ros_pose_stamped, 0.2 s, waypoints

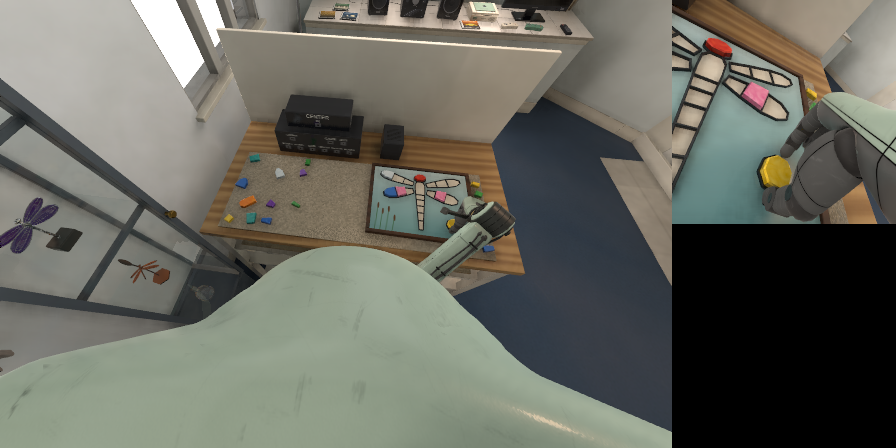R 518 -372 44, 0 0 -100, 91 -42 0, 27, tips 19 24 149, 20 87 150, 8 53 79, -13 50 70. Camera 94 7 746, 47 5 -88, 12 -99 0
pose: {position: {x: 0.5184, y: -0.3720, z: 0.0436}, orientation: {x: 0.844, y: 0.537, z: 0.000, w: 0.001}}
gripper: {position: 0.0275}
thumb: {thumb_x: 0.0191, thumb_y: 0.0238, thumb_z: 0.1489}
index: {index_x: 0.0197, index_y: 0.0873, index_z: 0.1501}
middle: {middle_x: 0.0085, middle_y: 0.0534, middle_z: 0.0793}
ring: {ring_x: -0.0134, ring_y: 0.0499, ring_z: 0.0698}

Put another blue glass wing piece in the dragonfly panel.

pose: {position: {x: 0.5164, y: -0.3750, z: 0.0604}, orientation: {x: 0.840, y: 0.542, z: 0.000, w: 0.002}}
gripper: {position: 0.0273}
thumb: {thumb_x: 0.0193, thumb_y: 0.0235, thumb_z: 0.1489}
middle: {middle_x: 0.0080, middle_y: 0.0524, middle_z: 0.0873}
ring: {ring_x: -0.0134, ring_y: 0.0490, ring_z: 0.0762}
